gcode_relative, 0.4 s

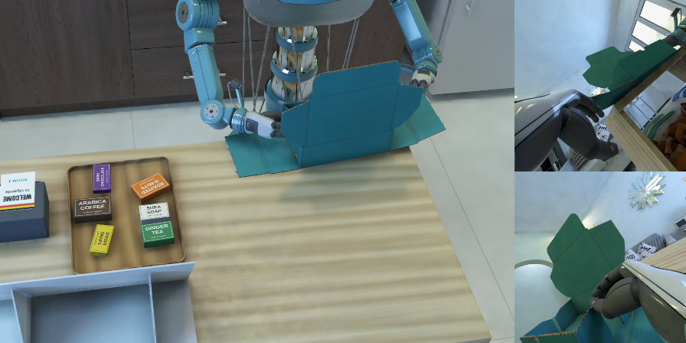R 463 -102 872, -4 100 -8, 95 6 30, 6, tips 19 41 123, 21 59 125, 6 64 125. L 358 252 772, 74 -33 -58, -53 24 -81, 52, tips 15 -13 125, 21 -80 125, 4 -80 125. Base. Camera 1845 -529 2222, -67 16 -73, 18 98 5

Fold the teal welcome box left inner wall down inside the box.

T1 G91 G1 X0.0 Y0.0 Z0.0 A0.0 B0.0 C0.0 S12.7
T1 M100 (middle) 0.5 1.0 0.0
T2 G91 G1 X4.9 Y-4.7 Z47.9 A-0.1 B-0.2 C-8.1 S51.8
